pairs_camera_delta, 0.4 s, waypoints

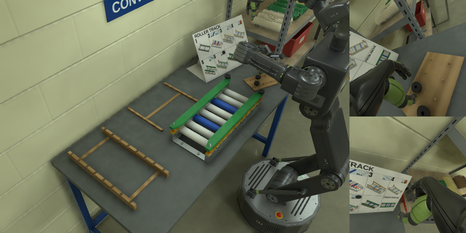R 439 -589 1760, 0 72 70, -19 -68 71, 34, tips 15 13 124, 15 81 126, 6 44 74, -10 40 66, -21 39 60. L 518 -277 1846, 0 72 70, -17 69 -71, 46, tips 15 -16 125, 24 -77 125, 6 -78 125, -10 -40 66, -21 -39 59. Base. Camera 1156, 0 -72 -70

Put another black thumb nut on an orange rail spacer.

R: position x=+0 y=+0 z=-1 rotation rx=+0.0 ry=-0.1 rz=+0.0 grip=-1 thumb thumb_x=+0 thumb_y=+0 thumb_z=+0 index index_x=+0 index_y=+0 index_z=+0 middle middle_x=+0 middle_y=+0 middle_z=-1 ring ring_x=+0 ring_y=+0 ring_z=-1 little little_x=+0 little_y=+0 little_z=+0 | L: position x=+0 y=+27 z=+29 rotation rx=+0.0 ry=-0.2 rz=-0.1 grip=+1 thumb thumb_x=+0 thumb_y=-1 thumb_z=+0 index index_x=+0 index_y=+0 index_z=+0 middle middle_x=+0 middle_y=+1 middle_z=+0 ring ring_x=+0 ring_y=+0 ring_z=+0 little little_x=+0 little_y=+0 little_z=+0 | base forward=+0 left=+0 turn_left=+0.0
